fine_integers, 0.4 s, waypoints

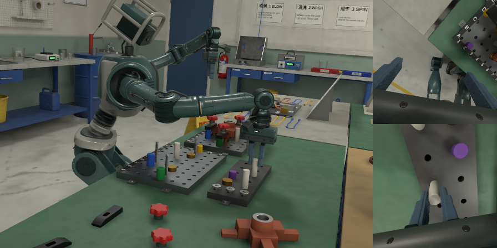R 483 -534 71, 0 0 -100, -88 48 0, 19. L 425 225 263, 0 0 -100, 0 -100 0, 110. Base. Camera 139 -1678 467, 9 97 -24, 99 -8 7
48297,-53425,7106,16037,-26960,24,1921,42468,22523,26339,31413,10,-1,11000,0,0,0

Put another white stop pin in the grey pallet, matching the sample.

47829,-53042,10559,16049,-26972,44,21,42456,22532,26343,31409,7,0,11000,11,8,-6
